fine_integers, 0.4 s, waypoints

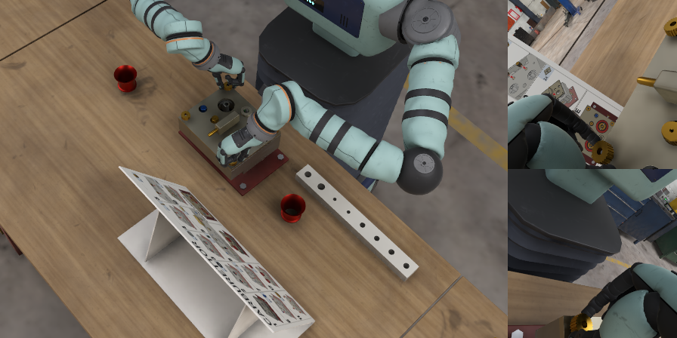R 333 -83 924, 0 0 -100, -68 73 0, 7, tips 12 24 105, 14 51 105, 6 37 63. L 478 58 921, 0 0 -100, -91 42 0, 13, tips 12 -21 104, 13 -58 105, 5 -36 62. Base. Camera 1057 512 2143, -42 -29 -86, -65 76 6
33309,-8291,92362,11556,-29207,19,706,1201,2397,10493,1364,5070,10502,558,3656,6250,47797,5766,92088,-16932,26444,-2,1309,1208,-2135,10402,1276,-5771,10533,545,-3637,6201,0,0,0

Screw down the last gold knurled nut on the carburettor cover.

33291,-8305,92395,11549,-29214,23,1454,633,2079,10497,1985,5601,10501,556,3651,6254,47788,5745,92091,-16932,26443,0,1282,1196,-2126,10446,1254,-5731,10532,543,-3630,6193,7,1,1
